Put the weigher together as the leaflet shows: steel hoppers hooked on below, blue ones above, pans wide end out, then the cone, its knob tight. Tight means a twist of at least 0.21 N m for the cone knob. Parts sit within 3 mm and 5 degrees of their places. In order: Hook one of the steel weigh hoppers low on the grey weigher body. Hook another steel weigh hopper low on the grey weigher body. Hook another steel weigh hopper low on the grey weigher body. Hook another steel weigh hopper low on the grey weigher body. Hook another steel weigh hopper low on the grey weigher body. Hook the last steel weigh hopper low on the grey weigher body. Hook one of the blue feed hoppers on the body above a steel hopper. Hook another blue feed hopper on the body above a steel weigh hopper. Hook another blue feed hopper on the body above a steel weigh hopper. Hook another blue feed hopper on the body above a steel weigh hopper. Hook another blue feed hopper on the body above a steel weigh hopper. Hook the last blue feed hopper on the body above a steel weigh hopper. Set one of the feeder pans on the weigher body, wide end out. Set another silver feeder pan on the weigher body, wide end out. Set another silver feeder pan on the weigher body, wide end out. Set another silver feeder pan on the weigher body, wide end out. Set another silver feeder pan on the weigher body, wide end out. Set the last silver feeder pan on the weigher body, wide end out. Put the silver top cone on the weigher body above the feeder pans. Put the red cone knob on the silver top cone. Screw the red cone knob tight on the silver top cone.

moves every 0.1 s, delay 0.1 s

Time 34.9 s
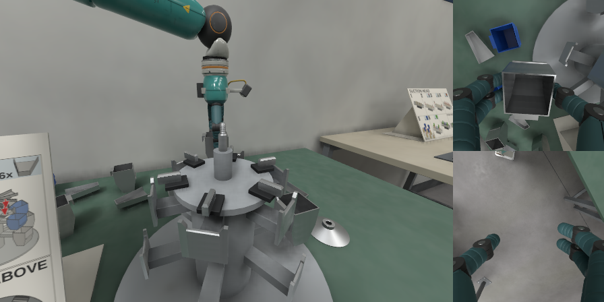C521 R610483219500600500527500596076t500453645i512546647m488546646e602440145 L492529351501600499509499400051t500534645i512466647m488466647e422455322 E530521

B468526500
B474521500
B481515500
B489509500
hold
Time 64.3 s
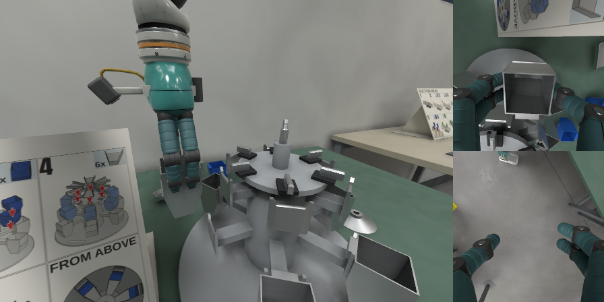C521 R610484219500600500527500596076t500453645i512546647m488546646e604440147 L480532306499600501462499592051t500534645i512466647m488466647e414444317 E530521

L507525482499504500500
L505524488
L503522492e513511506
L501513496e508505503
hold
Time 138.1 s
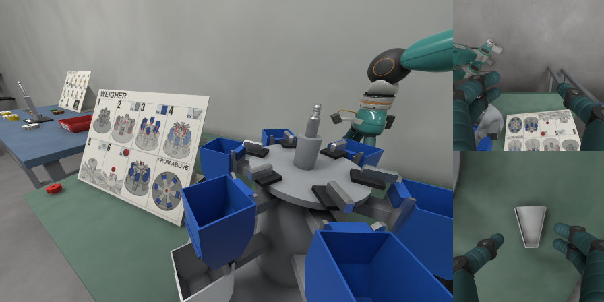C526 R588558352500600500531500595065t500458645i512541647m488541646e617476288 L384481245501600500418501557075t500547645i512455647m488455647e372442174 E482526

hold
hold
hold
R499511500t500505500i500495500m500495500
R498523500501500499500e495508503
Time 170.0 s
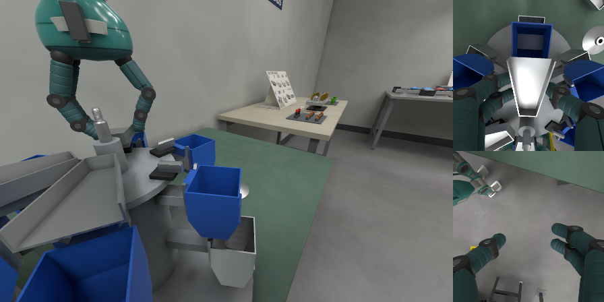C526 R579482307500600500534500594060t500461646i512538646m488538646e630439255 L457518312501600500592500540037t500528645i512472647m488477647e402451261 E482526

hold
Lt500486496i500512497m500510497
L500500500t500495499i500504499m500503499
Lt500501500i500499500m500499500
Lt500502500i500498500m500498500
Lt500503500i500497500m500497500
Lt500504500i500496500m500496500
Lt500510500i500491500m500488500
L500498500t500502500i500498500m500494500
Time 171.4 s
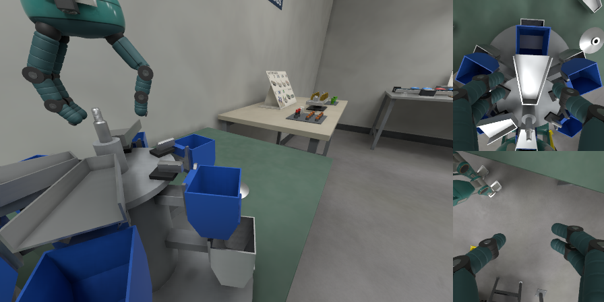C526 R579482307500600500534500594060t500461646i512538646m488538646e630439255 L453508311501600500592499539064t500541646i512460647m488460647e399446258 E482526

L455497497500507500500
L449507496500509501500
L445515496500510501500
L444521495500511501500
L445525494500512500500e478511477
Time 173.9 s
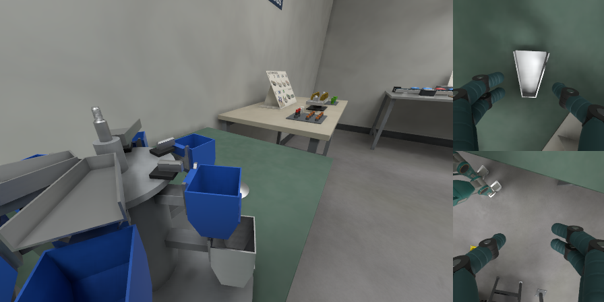C526 R579481307500600500534500594060t500461646i512538646m488538646e630439256 L381562299500600500598500481059t500538646i512462647m488463647e374474232 E482526

L501524502t500495500i500505500m500505500
L500515500t500495500i500505500m500505500
Lt500495500i500505500m500505500
Lt500495500i500505500m500505500
Lt500495500i500505500m500506500
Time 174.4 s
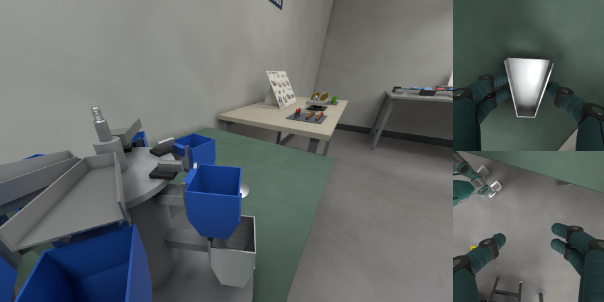C526 R579481307500600500534500594060t500461646i512538646m488538646e630439255 L382570300500600499598500482045t500531646i512468647m488469647e375477234 E482526

Lt500495500i500505500m500506500
Lt500499500i500500499m500506500
Lt500498499i500501499m500501499
Lt500492498i500506499m500505499
Lt500485496i500512498m500510497
Lt500481494i500515497m500514496
L500498501
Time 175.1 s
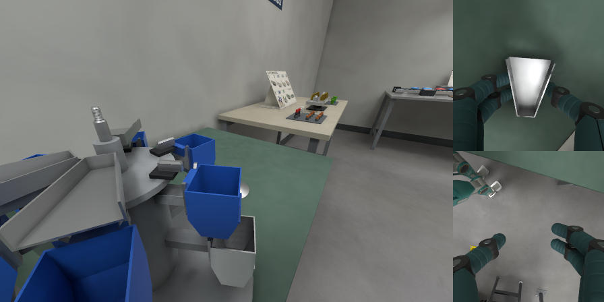C526 R579481307500600500534500594060t500461646i512538646m488538646e630439255 L382570300500600499598500482038t500527645i512471647m488474647e375477234 E482526

L500487501t500482494i500515496m500514496
L501474501
L504464501500501500500
L507460502
L512456504500502500500
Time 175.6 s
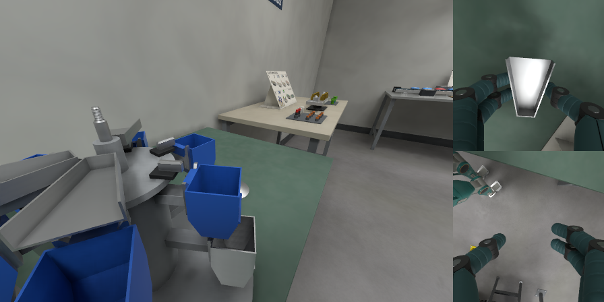C526 R579481307500600500534500594060t500461646i512538646m488538646e630439255 L383556300500600500598500481037t500527645i512471646m488475647e374470232 E482526

L518454506500504500500
L527451509500506500500
L534452511499506500500
L540454513499507500500e511479517
L544458514500507500500e514480520
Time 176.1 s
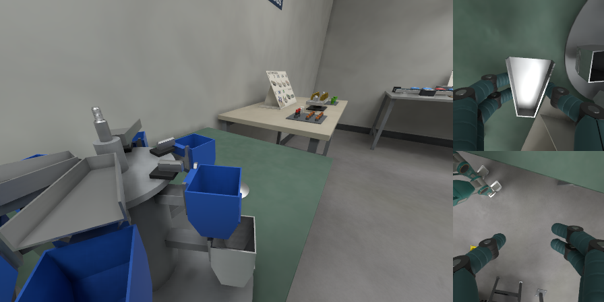C526 R579481307500600500534500594060t500461646i512538646m488538646e630439256 L399530305499600500596501470037t500527645i512471646m488475647e376458235 E482526

L548461515500508500500e517483523
L550462515500508500500e521484525
L552466515500508500500
L553467515500508500500
L553474514499508500500
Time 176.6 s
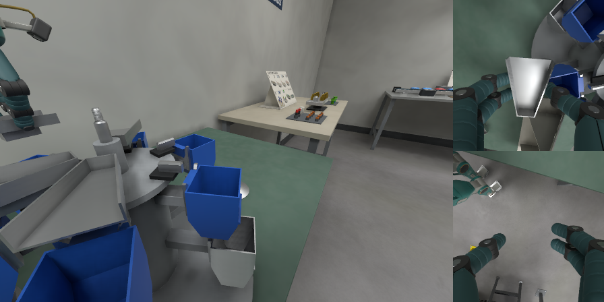C526 R579482307500600500534500594060t500461646i512538646m488538646e630439256 L426511313499600500590501456037t500527645i512471646m488475647e388450249 E482526

L554476514500508500500
L552483511500507500500
L552488508501506500500
L550493504501505500500e530493519
L545497499500504500500e527494515
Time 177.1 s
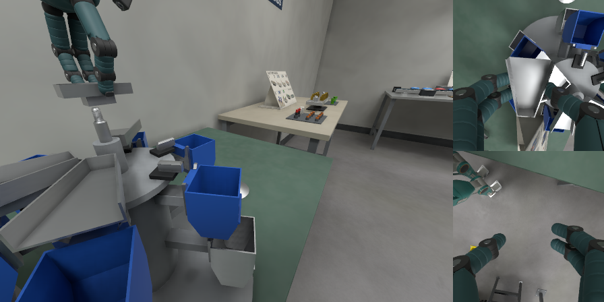C526 R579482307500600500534500594060t500461646i512538646m488538646e630439255 L455502318498600500584502445037t500527645i512471646m488475647e405446262 E482526

L540501493500504500500e521497511
L535504488501503499500
L529511484500502499500
L522514485
L515518489
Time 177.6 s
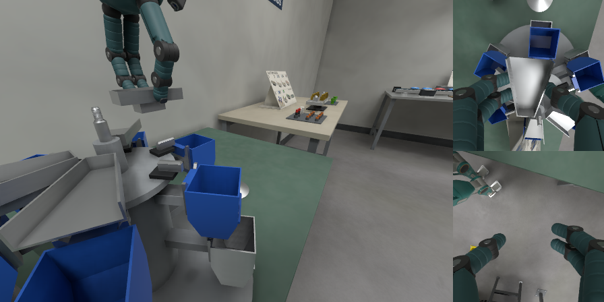C526 R579481307500600500534500594060t500461646i512538646m488538646e630439255 L473506311498600500581502441037t500527645i512471646m488475647e413446267 E482526

L509519494
L504513497
L501504499
hold
hold
L500502500
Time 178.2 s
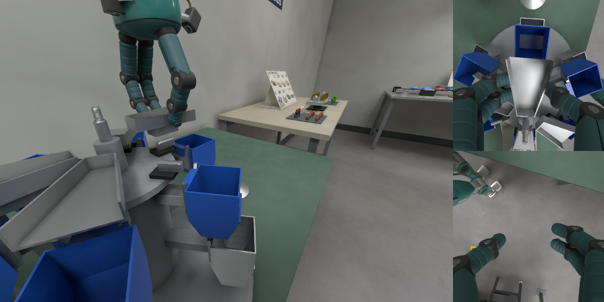C526 R579481307500600500534500594060t500461646i512538646m488538646e630439255 L475512309499600500581501441037t500527645i512471646m488475647e414449268 E482526

L500504500500499500500
L500505499
L500505499
L500506500
L501507500
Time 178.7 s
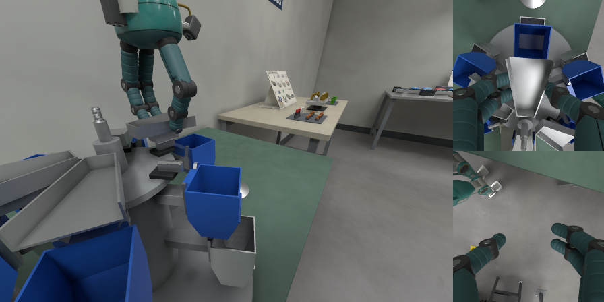C526 R579481307500600500534500594060t500461646i512538646m488538646e630439255 L475515309499600500581501442037t500527645i512471646m488475647e414451268 E482526

L500508500
L500508500
L500506500
hold
hold
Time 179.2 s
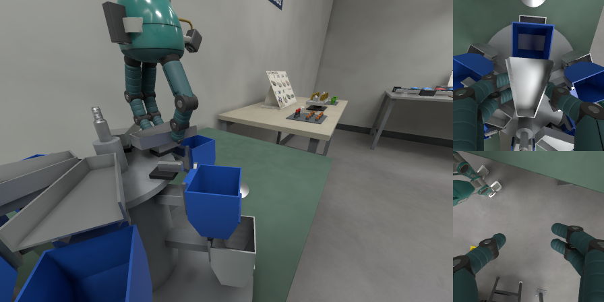C526 R579482307500600500534500594060t500461646i512538646m488538646e630439255 L475518309499600500581501442038t500527645i512471647m488474647e414452268 E482526

Lt500491498i500508499m500507498
L500500500t500501500i500501500m500501500
Lt500502500i500499500m500499500
Lt500502500i500497500m500497500
Lt500503500i500496500m500496500
Lt500508500i500492500m500491500
Lt500509500m500490500
L500498500t500503500i500499500m500496500
L500486500t500506500i500496500m500493500
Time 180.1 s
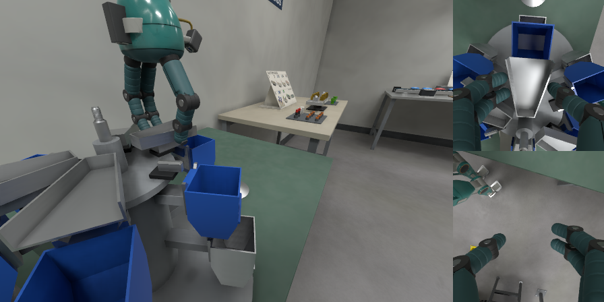C526 R579482307500600500534500594060t500461646i512538646m488538646e630439255 L475518309499600500581501442056t500537645i512463647m488465647e414452268 E482526

L498474500t500505500
L489470501500498500500i500496500
L477472502500497500500
L463480502500496500500
L453490502499495500500
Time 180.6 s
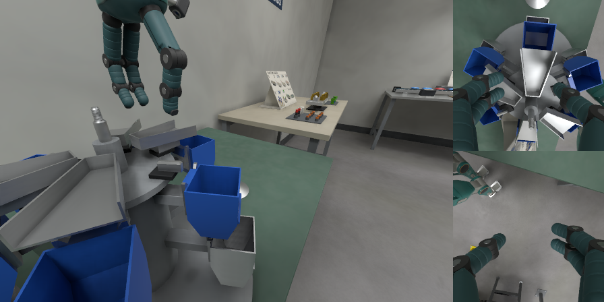C526 R579482307500600500534500594060t500461646i512538646m488538646e630439255 L468505310499600501583502444065t500542645i512460647m488459647e408446263 E482526

L445500500499494500500e467499478
L442506497500493500500e465501474
L441511491500492500500e464504471
L442514485500492500500
L443517481500491500500
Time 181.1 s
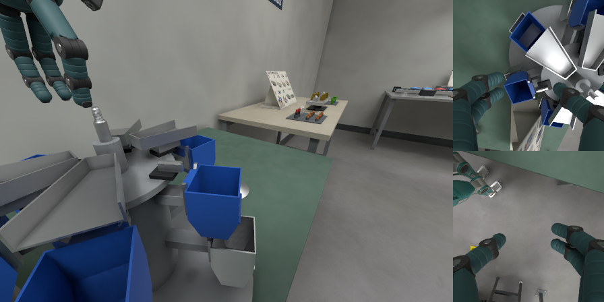C526 R579482307500600500534500594060t500461646i512538646m488538646e630439255 L438507308499600500590501456065t500542645i512459647m488459647e388447248 E482526

L445518478500491500500
L447521475499491500500
L448522473499490500500
L450522472500490500500
L450522471500490501500e483502460
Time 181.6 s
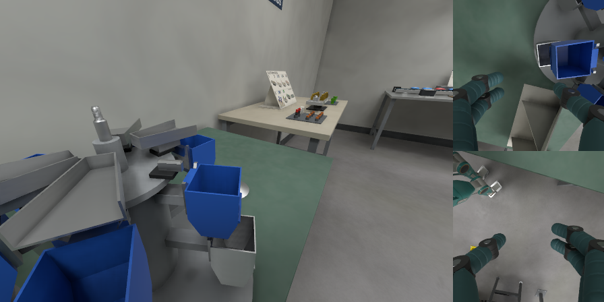C526 R579481307500600500534500594060t500461646i512538646m488538646e630439255 L408518295500600500596500473065t500542645i512459647m488459647e373452226 E482526

L450523470500490501500e486502460
L450523471500491500500e489503463
L450524471500491500500e492502466
L449524470500490500500
L450523471500491500500
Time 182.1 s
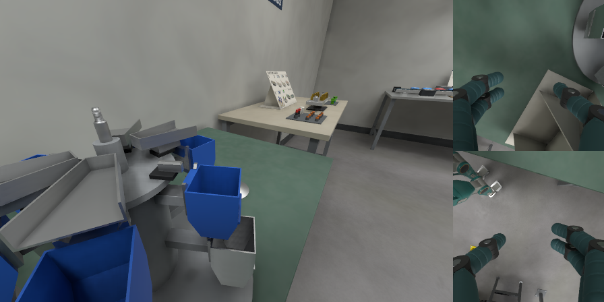C526 R579482307500600500534500594060t500461646i512538646m488538646e630439255 L380531279500600500600500491065t500542645i512459647m488459647e367453206 E482526

L452523472500492500500
L453522473500492500500
L455522474500493500500
L458520476500494501500
L461519477500495501500
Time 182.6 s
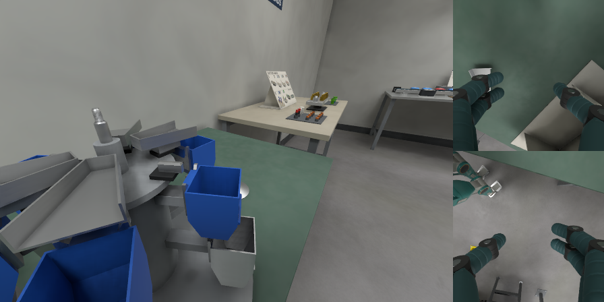C526 R579482307500600500534500594060t500461646i512538646m488538646e630439255 L355544264501600500600499506065t500542645i512459647m488459647e366456196 E482526

L465518479500496500500
L467518481500496500500
L470518483
L475517486
L479517488500500501500e499506506
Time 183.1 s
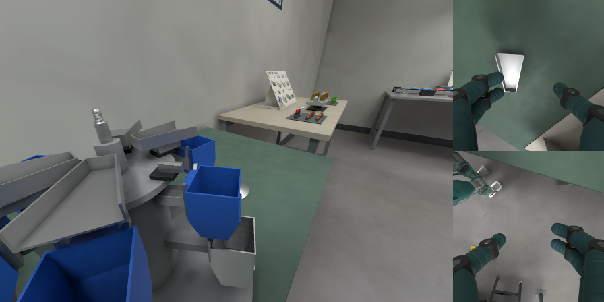C526 R579482307500600500534500594060t500461646i512538646m488538646e630439255 L336554254501600500599499513065t500542645i512459647m488459647e365460195 E482526

L483517490
L491510495
hold
hold
hold
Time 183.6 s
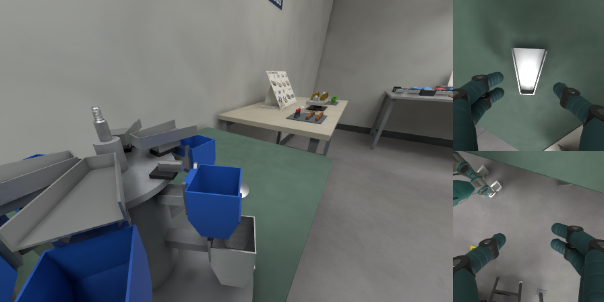C526 R579481307500600500534500594060t500461646i512538646m488538646e630439255 L330559251500600500599500513065t500542645i512459647m488459647e365462197 E482526

L499511503t500496500i500504500m500504500
L499522506t500495500i500505500m500505500
L500528505499500500500t500495500i500505500
L499525503t500495500i500505500m500505500
L500515501t500495500i500505500m500505500
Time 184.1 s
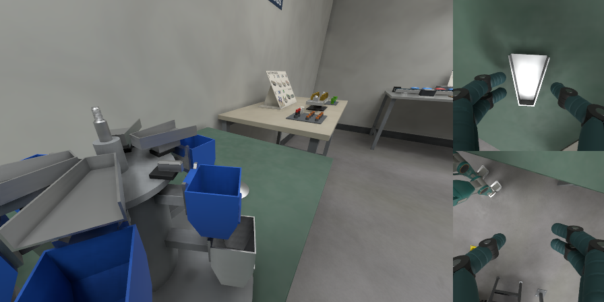C526 R579482307500600500534500594060t500461646i512538646m488538646e630439255 L330568253500600499599500513056t500537645i512464647m488464647e365469202 E482526

Lt500495500i500505500m500505500
L500500500t500495500i500505500m500505500
Lt500495500i500505500m500505500
Lt500495500i500506500m500506500
Lt500495500i500501500m500506500
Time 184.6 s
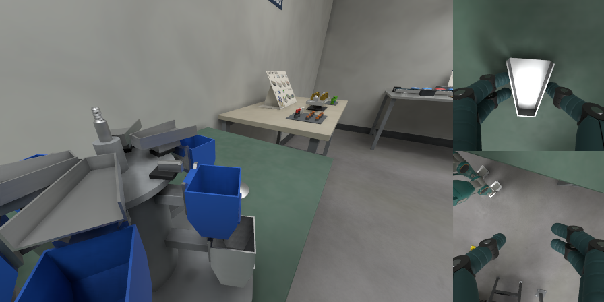C526 R579481307500600500534500594060t500461646i512538646m488538646e630439255 L330570253500600499599500513043t500530646i512470647m488471647e365469203 E482526

Lt500500499m500506500
Lt500499499i500502499m500501499
Lt500492498i500508498m500505498
Lt500484496i500512497m500509497
L500498500t500480494i500515496m500513496
L500486500
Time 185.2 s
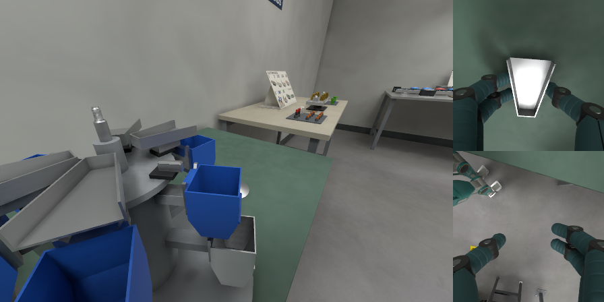C526 R579482307500600500534500594060t500461646i512538646m488538646e630439255 L330571253500600499599500513038t500528645i512471647m488474646e365469203 E482526

L501473501m500513496
L503463502t500483495
L506459503500502500500
L511455505500505500500
L517451507500508500500
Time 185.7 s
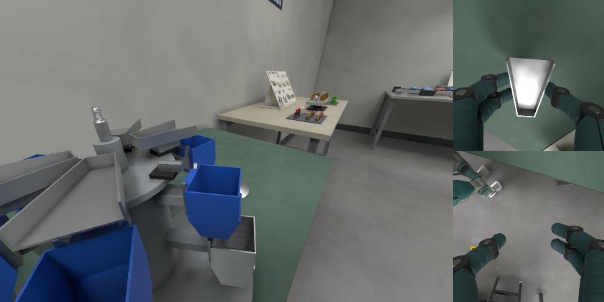C526 R579481307500600500534500594060t500461646i512538646m488538646e630439255 L332553254500600500599501510038t500528645i512471646m488475646e366459196 E482526

L524449510500511499500
L530450513499514499500
L536452516499515500500
L541454518500516500500
L544459519500517499500
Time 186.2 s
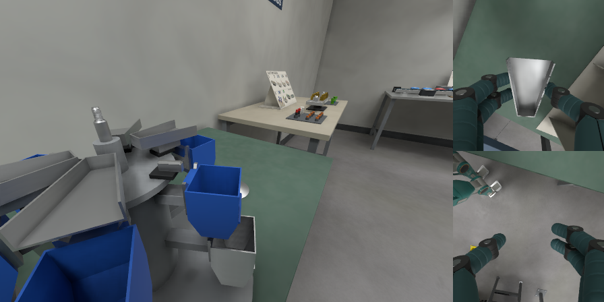C526 R579482307500600500534500594060t500461646i512538646m488538646e630439255 L348526260499600500599501486038t500528645i512471646m488475646e367449190 E482526

L548462519500518499500
Re500500500 L551466519500519499500e501492512
L554470518499520499500e502492515
L557474517499520499500
L558477516500520500500
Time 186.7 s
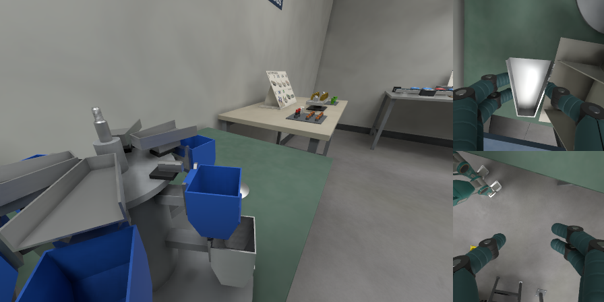C526 R579482307500600500534500594060t500461646i512538646m488538646e630439255 L376507269499600500587501452038t500528645i512471646m488475646e368446196 E482526

L559480516500521500500
L559483515500521499500
L562485514500521499500e507494536
L562487513500521499500e510493539
L563489513500521500500e513494543
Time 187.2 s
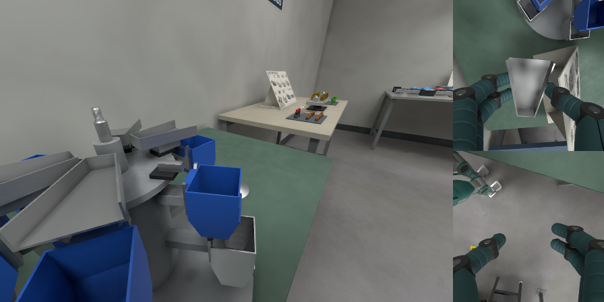C526 R579482307500600500534500594060t500461646i512538646m488538646e630439256 L408498277498600501562501421038t500528645i512471646m488475646e372443215 E482526

L563491512500520500500e518495547
L562492512500519499500e523494547
L561493512500519499500e527495547
L561493512500518500500e531494546
L560495511500517500500e535495544
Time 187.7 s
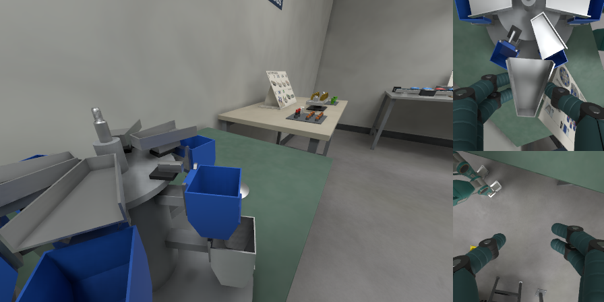C526 R579482307500600500534500594060t500461646i512538646m488538646e630439256 L442493283498600501528501404038t500528645i512471646m488475646e385440241 E482526

L556496511500515499500e536496538
L552500511500514499500e537498534
L547504511501512500500
L543508510501511500500
L534517508500509499500
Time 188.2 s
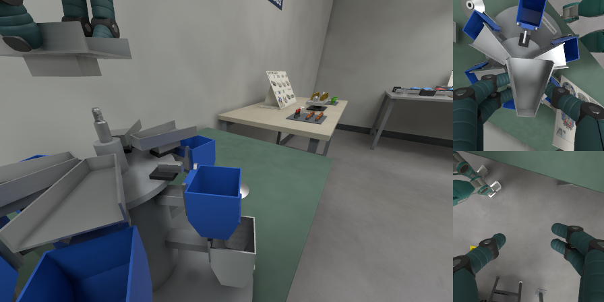C526 R579482307500600500534500594060t500461646i512538646m488538646e630439256 L471493289498600501502501400038t500528645i512471646m488475646e406440260 E482526

L526524507500508499500
L517528505501506500500
L510528502501504500500
L505526501500503500500
L502521500
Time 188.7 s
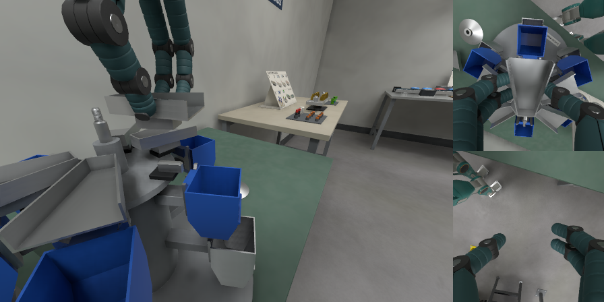C526 R579482307500600500534500594060t500461646i512538646m488538646e630439255 L482507292499600501490501401038t500528645i512471646m488475646e413448266 E482526

L501513500
hold
hold
hold
L499502500500499499500
L498505499500498499500e497500499
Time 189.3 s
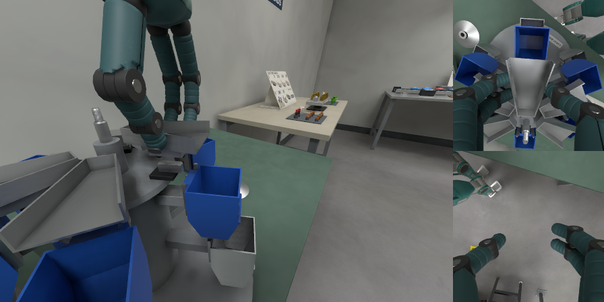C526 R579482307500600500534500594060t500461646i512538646m488538646e630439255 L483512292499600501489501401038t500528645i512471646m488475646e412450267 E482526

L498506499e498500500
L499505500e500501500
L500505500
L501507500
L500510499
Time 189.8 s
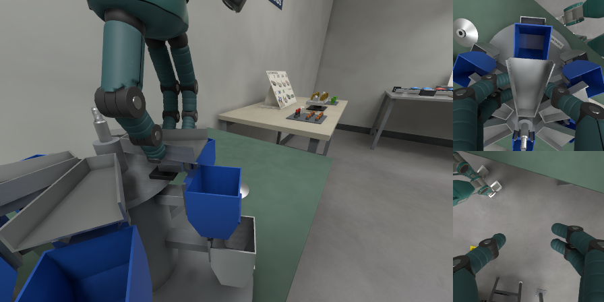C526 R579482307500600500534500594060t500461646i512538646m488538646e630439255 L482515292500600502491502400038t500528645i512471646m488475646e412451267 E482526

L500508500
L500504500
hold
L500501499
hold
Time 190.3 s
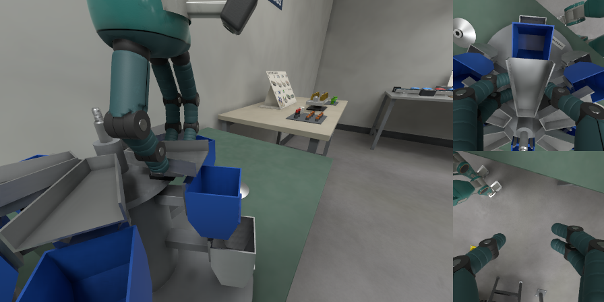C526 R579482307500600500534500594060t500461646i512538646m488538646e630439255 L482518292500600501491501400039t500528645i512470647m488474646e412453267 E482526

Lt500487497i500511498m500510498
Lt500496499i500504499m500503499
L500500500t500501500i500499500m500499500
Lt500502500i500498500m500498500
Lt500503500i500497500m500497500
Lt500504500i500496500m500496500
Lt500509500i500492500m500490500
Li500495500
L500497500
L500485500i500499500
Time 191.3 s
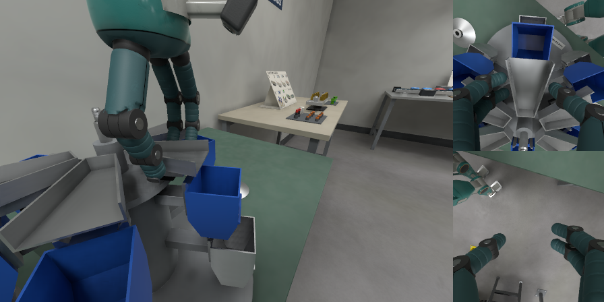C526 R579482307500600500534500594060t500461646i512538646m488538646e630439255 L482518292500600501491501400057t500538645i512463647m488464646e412452267 E482526

L498473499
L493466496
L485465492500499500500
L475466486500495500500
L465472480499489500500
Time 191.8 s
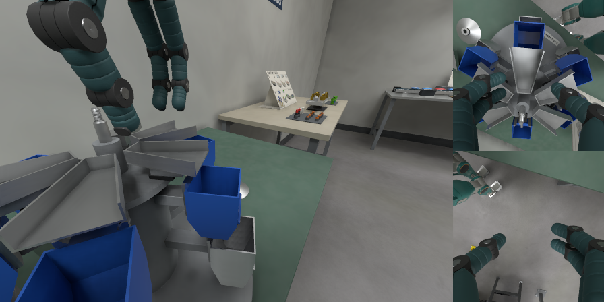C526 R579482307500600500534500594060t500461646i512538646m488538646e630439255 L477502289500600502492502400059t500539645i512462647m488462646e405443261 E482526

L456477475499481500500e462484466
L450481473499474500500e458485457
L447485472499468500500e459489451
L445487472499465500500e461492445
L444491473499463500500e465497443
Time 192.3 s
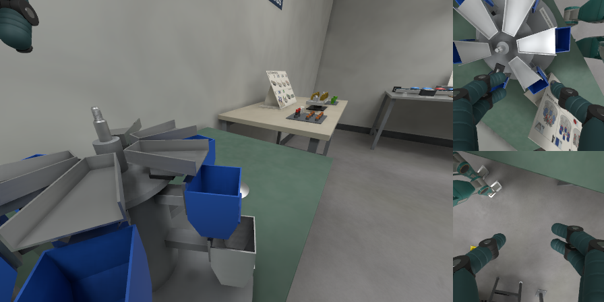C526 R579482307500600500534500594060t500461646i512538646m488538646e631439255 L452491275500600501537502407059t500539645i512462647m488462646e384437237 E482526

L442493475499461500500e470498439
L442494475499461500500
L443493475499463500500
L445493475499464500500
L448493476500466500500
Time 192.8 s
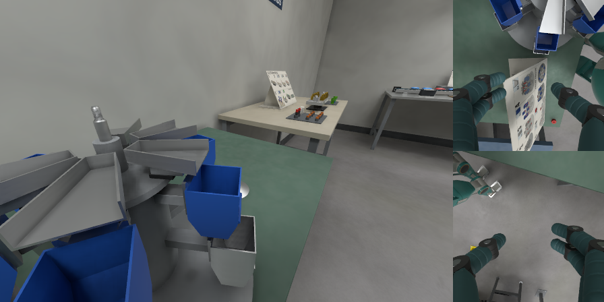C526 R579481307500600500534500594060t500461646i512538646m488538646e630439255 L420487261500600500589500455059t500539645i512462647m488462646e371438202 E482526

L451493477500470500500
L454492479499475501500
L457492480499478501500
L461493481500483501500
L464494482500488501500
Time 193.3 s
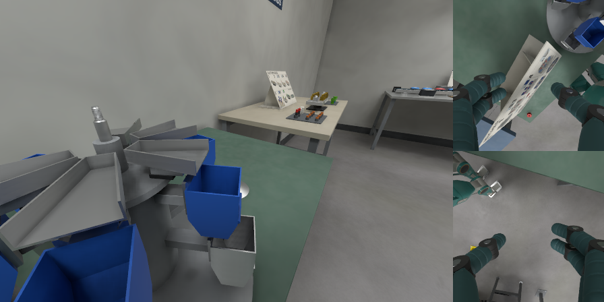C526 R579481307500600500534500594060t500461646i512538646m488538646e630439255 L395483249501600500600499504059t500539645i512462647m488462646e372441179 E482526

L471495485500493500500
L484497492499497500500
L495499498
hold
hold
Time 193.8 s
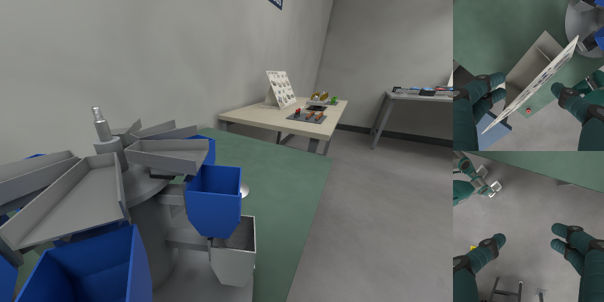C526 R579481307500600500534500594060t500461646i512538646m488538646e630439255 L385481244501600500599499513059t500539645i512462647m488462646e373441173 E482526

B500499501
B500497506
B501492516
B503486527
B504480536
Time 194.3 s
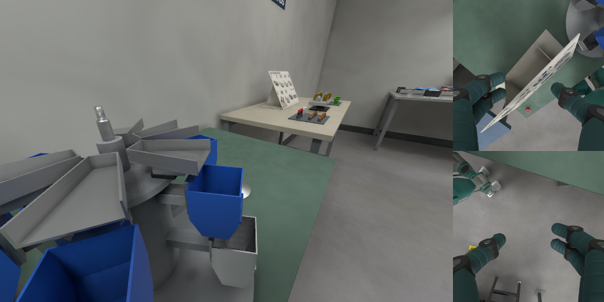C526 R579481307500600500534500594060t500461646i512538646m488538646e631439258 L385481244501600500599499513059t500539645i512462647m488462646e374441173 E482526

B504475545
B505471552
B506468558
B507467562
B507466566
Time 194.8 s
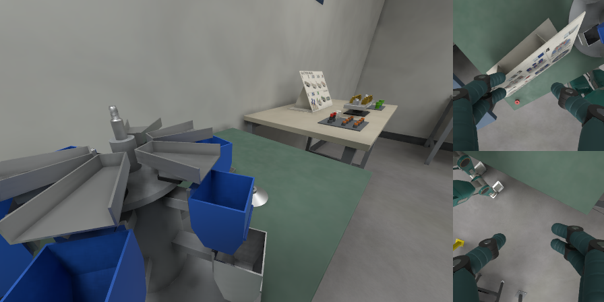C526 R579481307500600500534500594060t500461646i512538646m488538646e631439260 L385481244500600500599500513059t500539645i512462647m488462646e375441171 E482526

B507465566
B507465564
B506467561
B506470557
B505473552
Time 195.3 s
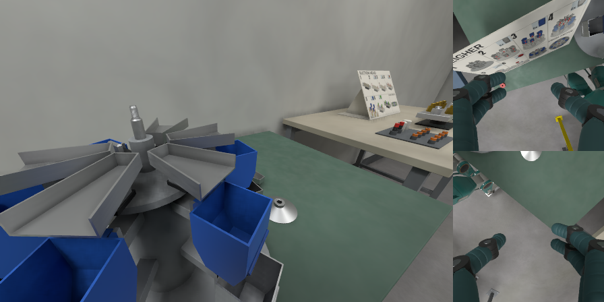C526 R579481307500600500534500594060t500461646i512538646m488538646e630439259 L385481244500600500599500513059t500539645i512462647m488462646e375441171 E482526

B504477544
B503481535
B502486525
B501492514
hold
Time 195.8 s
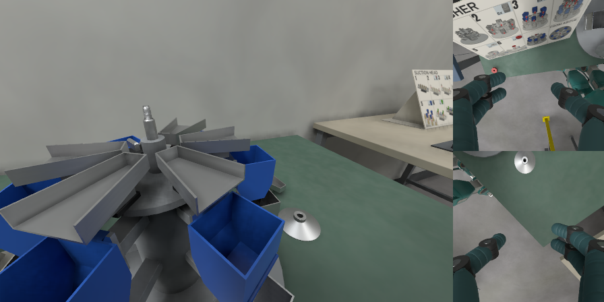C526 R579482307500600500534501594060t500461646i512538646m488538646e630439256 L385481244500600500599500513059t500539645i512462647m488462646e373441173 E482526

hold
hold
hold
hold
R494510506t500497500i500503500m500503500
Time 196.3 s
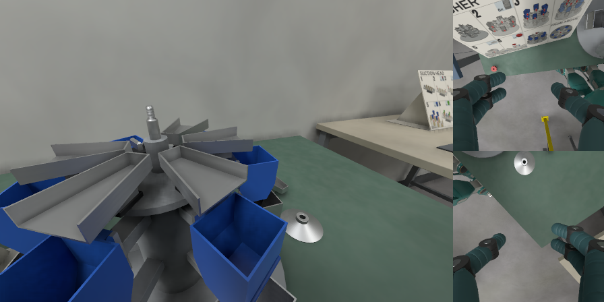C526 R579481307500600500534500594060t500461646i512538646m488538646e630439255 L385481244500600500599500513059t500539645i512462647m488462646e373441173 E482526

R486521512
R481528516500503500500m500503500
R480531518500505500500
R478535521500507500500
R475538523501509500500
